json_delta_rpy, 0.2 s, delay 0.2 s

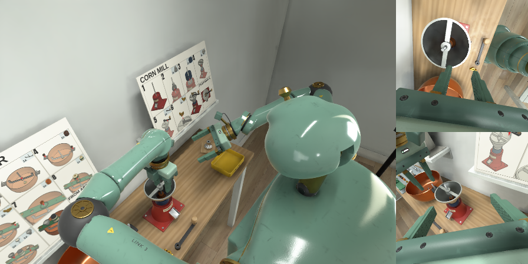R 455 -152 297, 54 70 -47, 79 -61 0, 110. L 452 43 264, 0 0 -100, -99 -11 0, 40. Base. Camera 32 344 954, 49 -57 -66, -76 -65 0

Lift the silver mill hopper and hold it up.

{"left": {"position": {"x": 13.6, "y": -6.8, "z": -17.3}}}
